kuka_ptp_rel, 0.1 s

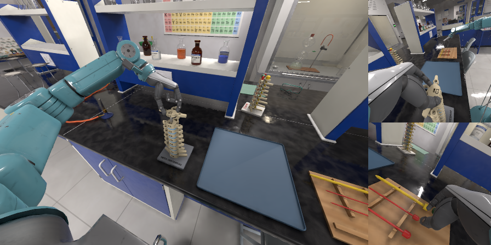R joints 77 68 -83 43 127 -52 -35, 524 -586 78, 0 26 -97, 100 0 0, 12, tips 15 28 125, 15 66 125, 7 43 74. L joints 85 58 -61 92 121 -81 -6, 451 225 277, -38 -31 -87, -63 78 0, 20, tips 16 -22 125, 15 -69 126, 7 -45 63. Torso joints 361. Base. Head 23 40. Camera 128 34 527, 71 30 -64, 40 -92 0

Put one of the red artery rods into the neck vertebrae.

R: PTP_REL {A1 0.02, A2 0.19, A3 -0.03, A4 0.34, A5 -0.06, A6 0.11, A7 0.15}
R: GRIP(11.8)
L: PTP_REL {A1 -0.39, A2 0.26, A3 0.02, A4 0.43, A5 -0.05, A6 0.34, A7 -0.09}
L: GRIP(5.4)
